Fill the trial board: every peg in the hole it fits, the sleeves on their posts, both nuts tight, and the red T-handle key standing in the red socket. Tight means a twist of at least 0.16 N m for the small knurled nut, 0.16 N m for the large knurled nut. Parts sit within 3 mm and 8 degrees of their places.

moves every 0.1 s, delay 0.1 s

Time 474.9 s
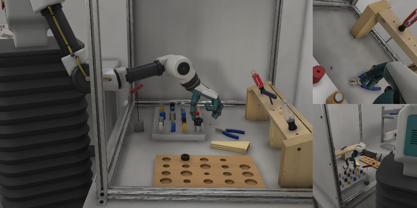C519 R543614557502600500595498530061t521508624i524584625m507584625r490540566l479539559e441572535

R508498505t496505501
R509498502t496502501
R509498500t496499500
R509498498
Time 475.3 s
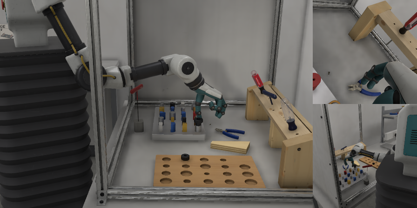C519 R547614558502600500595498530058t516512625i524584625m507584625r490540566l479539559e445570537

R507499496t499498500
R506498494t499498500
R504498492
R502498491
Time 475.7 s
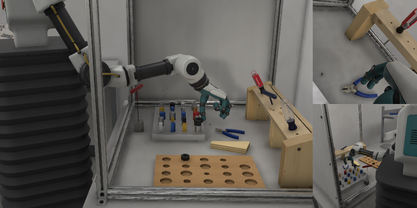C519 R550614556502600500595498530059t515510625i524584625m507584625r490540566l479539559e447569536

R500498491
R497498491
R494498491
R492499492t499498500
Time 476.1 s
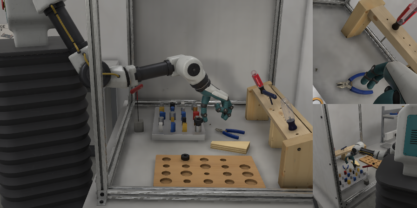C519 R550614552502600500595498530057t515512624i524584625m507584625r490540566l479539559e447569532

R491499494t499496500
R489499496t500494500
R487499499t501493500
R487499502t503492500
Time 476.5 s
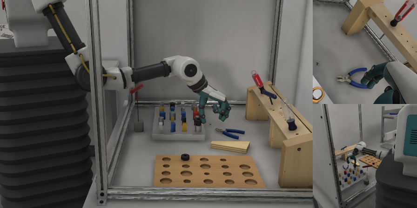C519 R546614549502600500595498530056t512513624i524584625m507584625r490540566l479539559e444570529

R487499504t504492500
R488499507t506493500
R490499510t508495500
R493498511t509498500
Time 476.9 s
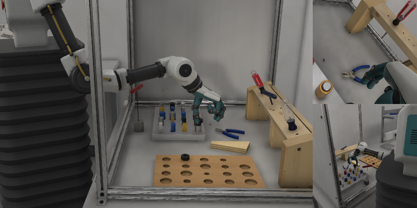C519 R542614551502600500595498531066t511503624i524584625m507584625r490540566l479539559e440571529

R497498508t509502500
Rt507505500
Rt505507500
Rt504508500
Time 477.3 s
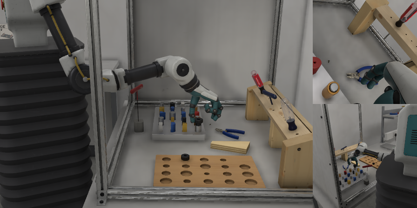C519 R541614552502600500595498531067t517502624i524584625m507584625r490540566l479539559e439572530

Rt503509500
R499497503500497500500t503510500
R497497502500494500500t502511500
R495496501500491500500t502511501
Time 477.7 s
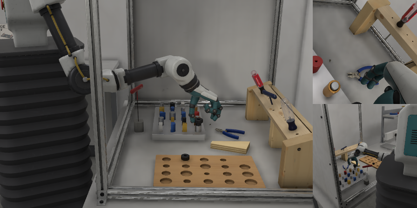C519 R540614552501600499594499535064t517505624i524584625m507584625r490540566l479539559e439572529

R493496500501489500500t501511501
R491496499501487501500
R490496499500486501500t499506500
R493496499500486501500
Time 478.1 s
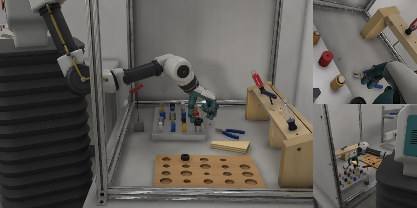C519 R537614551501600500586499551054t518515625i524584625m507584625r490540566l479539559e439571523

R496498500500486501500t497496500
R499498501500485500500t498494500
R499499501500484500500t498494500
R499498500500483500500
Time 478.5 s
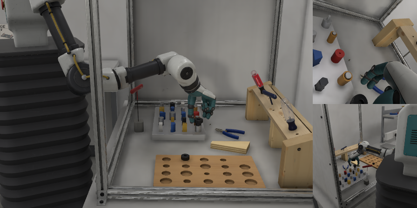C519 R536614551500600500573500569058t516511625i524584625m507584625r490540566l479539559e442568519

R499498500500483500500
R500498500501483500500
R500498501501483500500
R499498501500482500500
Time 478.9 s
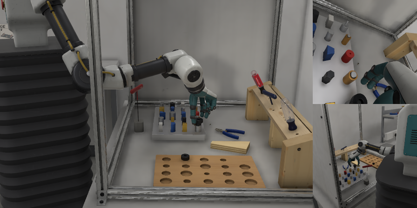C519 R536613551500600500553500585060t515510625i524584625m507584625r490540566l479539559e447565517

R499498501500482500500
R499499501500483500500
R499498500500483500500
R499498500500483500500
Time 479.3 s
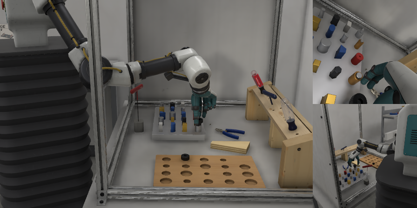C519 R536614551500600500530500595060t515510625i524584625m507584625r490540566l479539559e453562518

R499498500500483500500
R498498501500483500500
R499498501500482500500
R499498501500482500500
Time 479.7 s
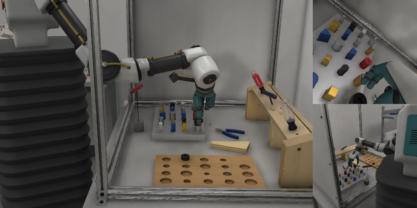C519 R536614551500600501505499600060t515510625i524584625m507584625r490540566l479539559e459559522

R499498501500483500500
R499498501499484500500
R499498501499485500500
R499498501500487500500
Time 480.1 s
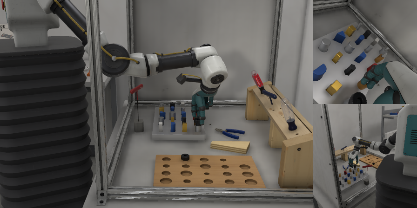C519 R536614551500600500481500598060t515510625i524584625m507584625r490540566l479539559e466555527

R498498500500490500500
R498500500500494500500
R498501500500497500500
R499500501
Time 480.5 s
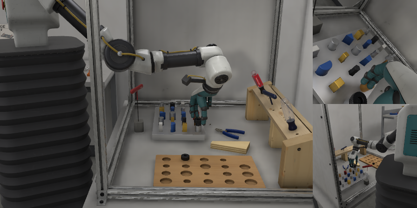C519 R536614551500600501471499596060t515510625i524584625m507584625r490540566l479539559e469552530

hold
R499498500499500500500
hold
hold
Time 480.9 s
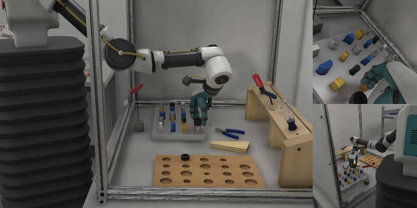C519 R536614551500600500470500595060t515510625i524584625m507584625r490540566l479539559e469552530

R496499500500499500500t500504500i500495500m500495500
R495499499
R496499498t500505500i500495500m500495500
Rt500504500i500495500m500495500
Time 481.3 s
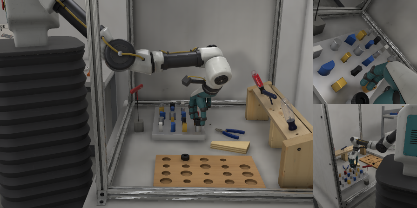C519 R535615551500600500469500595051t515513625i524580625m507580625r490540566l479539559e468553530

Rt500504500m500496500
Rt500504500i500497500
Rt500507499i499496500m500497500r500500499
R498498501t500504500i500495500m500495500r499500500
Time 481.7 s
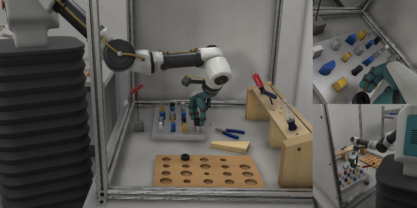C519 R535615550500600500469500595042t515518625i524575625m507576625r490540566l479539559e468553529

Rt500504500i500495500
Rt500503500i500495500m500495500r500500501
Rt500504500i500495500m500495500
Rt500505500i500495500m500495500
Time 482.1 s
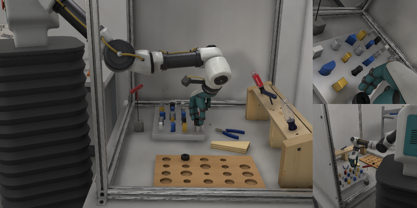C519 R535615551500600500469500595031t515523624i524569625m507569625r490540566l479539559e468553529

Ri500495500m500495500
Rt500499500i500495500m500495500
Ri500497500m499500500
Rt501516496i499494498m499494497r500500498l500500499
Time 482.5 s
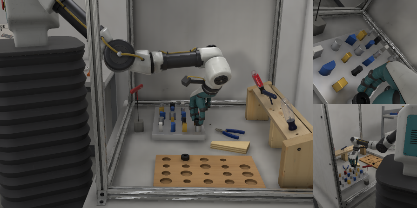C519 R535615551500600500469500595028t515522625i524565626m507566626r490540566l479539559e468553529

Rt503533489i498488495m499487494r500500497l500500498
Rt503537486i498485494m500485493l501500497
Rt502530490i498487496m500487495r500500497
Rm500486495r500500497l501501497
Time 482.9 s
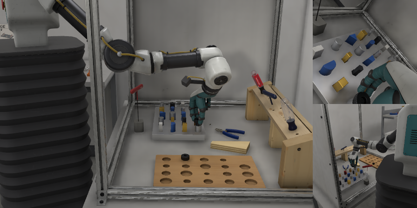C519 R535615550500600500470500595024t516526624i524564625m507566625r490540563l479539557e468553529

Rt502533487i497485495m499484494r500500497
Rt502530489i498486495m499486494r500500497l500500498
Rr500500497l500500498
Rt502533487i498484494m499484493l500500498
R499498501500501499500t502532488i497486495m500485494r500501497l500501498
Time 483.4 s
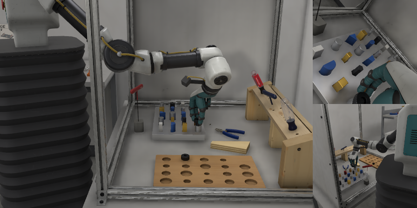C519 R535615550500600500470500595023t516526624i525564625m506565625r490540559l479540553e468553529

R499498501500505499500t503535485i497484494m500484492
R499498501500509500500t503539483i496482494m499482492l500501499
R499498501500513500500i497482493r499501499l500501499
R499498501500516500500t503531488i497486495m499485494
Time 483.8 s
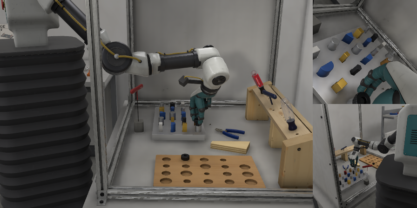C519 R535615550500600500481500598023t515527624i524564625m505566625r490541557l479541552e465556526

R499498501500518500500t504535486i498484494m500483493r500501499l500501499
R500498501500519500500t506538483i497482493m500481491r500501499
R500498501500519499500t507540482m499480491r500502499
R500498502500518499500m499479490
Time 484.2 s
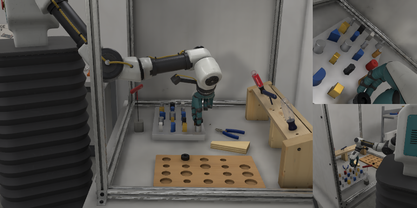C519 R535615551500600500507500600023t512527624i525563625m506566625r490542556l478542551e458560521

R500498501500518500500
R501498501500518500500t510540481
R501498501500518499500
R501498501500519499500t513540481
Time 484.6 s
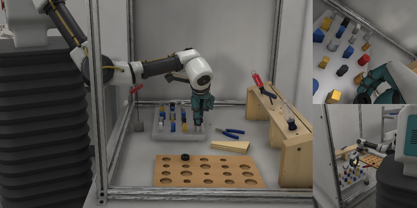C519 R534615551500600500532500595022t509527624i525562625m506566625r490543556l478542551e451563518

R501498501500519499500
R501498501499519500500
R501498501499519500500t515540481i496483493
R501498501500518500500
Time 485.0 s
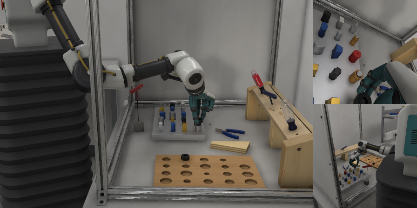C519 R534615551500600500555500583022t508528623i525561625m507567625r490543556l478542551e445566517

R502498500500514499500t517540481m498478489
R502498500499510499500
Rt520540481m499477489
hold
